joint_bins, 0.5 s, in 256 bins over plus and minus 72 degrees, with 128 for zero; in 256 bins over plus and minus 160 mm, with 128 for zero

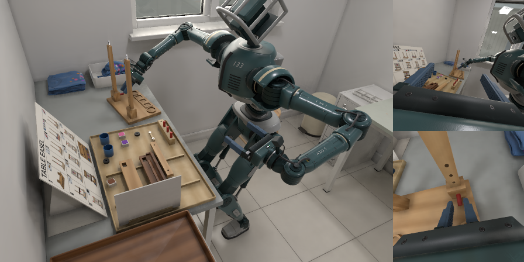R joints 74 85 -95 105 -111 27 -160, 506 -426 66, 69 14 -71, 20 -98 0, 24. L joints 86 114 -98 108 9 78 -104, 301 380 303, 34 -93 14, -94 -35 0, 110. Torso joints 355. Base. Camera 779 981 876, -37 -70 -61, -90 42 6

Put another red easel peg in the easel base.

133 132 136 149 131 158 163 56 128 128 128 128 128 128 128 255 128 128 128 128
